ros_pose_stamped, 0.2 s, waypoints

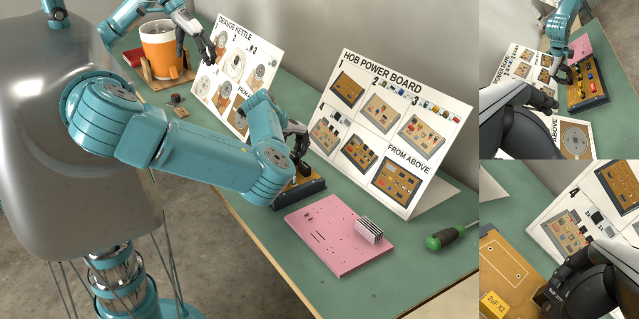R 530 -41 57, -1 -2 -100, 100 5 -1, 14, tips 15 32 124, 23 61 125, 6 60 126. L 412 285 263, 0 0 -100, -42 91 0, 96, tips 15 12 123, 21 -106 124, 4 -106 125. Base. Camera -37 -891 808, 35 72 -60, 87 -48 -8
right_pose: {position: {x: 0.5303, y: -0.0415, z: 0.0574}, orientation: {x: 0.688, y: 0.725, z: -0.013, w: 0.003}}
right_gripper: {position: 0.0141}
right_thumb: {thumb_x: 0.0147, thumb_y: 0.0317, thumb_z: 0.1240}
right_index: {index_x: 0.0230, index_y: 0.0613, index_z: 0.1248}
right_middle: {middle_x: 0.0056, middle_y: 0.0604, middle_z: 0.1256}
left_pose: {position: {x: 0.4120, y: 0.2846, z: 0.2629}, orientation: {x: -0.214, y: 0.977, z: 0.000, w: 0.002}}
left_gripper: {position: 0.0960}
left_thumb: {thumb_x: 0.0152, thumb_y: 0.0120, thumb_z: 0.1231}
left_index: {index_x: 0.0212, index_y: -0.1057, index_z: 0.1242}
left_middle: {middle_x: 0.0041, middle_y: -0.1062, middle_z: 0.1253}
base: {forward: 0.0000, left: 0.0000, turn_left: 0.000}

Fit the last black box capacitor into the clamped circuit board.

right_pose: {position: {x: 0.5297, y: -0.0424, z: 0.0564}, orientation: {x: 0.688, y: 0.725, z: -0.016, w: 0.002}}
right_gripper: {position: 0.0001}
right_thumb: {thumb_x: 0.0137, thumb_y: 0.0537, thumb_z: 0.1160}
right_index: {index_x: 0.0221, index_y: 0.0507, index_z: 0.1212}
right_middle: {middle_x: 0.0056, middle_y: 0.0494, middle_z: 0.1206}
left_pose: {position: {x: 0.4128, y: 0.2845, z: 0.2626}, orientation: {x: -0.214, y: 0.977, z: 0.000, w: 0.002}}
base: {forward: 0.0000, left: -0.0001, turn_left: 0.000}
